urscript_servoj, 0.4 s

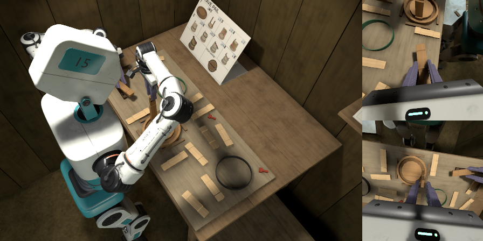R joints 126 -2 -100 87 -53 83 -97, 354 85 222, 0 0 -100, -1 100 0, 25. L joints 92 100 -93 123 -63 78 -50, 299 323 96, 1 -50 -87, -94 -30 17, 32. Torso joints 381. Base. Camera 2 -705 1299, 30 47 -83, 84 -54 0
servoj([2.2022, -0.0352, -1.7392, 1.5104, -0.9281, 1.4478, -1.6971]) # right
rq_move(206) # right
servoj([1.6032, 1.7539, -1.6171, 2.1492, -1.0942, 1.3635, -0.8782]) # left
rq_move(191) # left
set_torso([0.381])
set_base([0.000, 0.000, 0.0000])

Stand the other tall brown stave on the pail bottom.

servoj([2.3199, 0.0323, -1.7631, 1.6155, -0.9587, 1.3468, -1.5023]) # right
rq_move(196) # right
servoj([1.6399, 1.5141, -1.5446, 2.1388, -1.1682, 1.3721, -0.3140]) # left
rq_move(252) # left
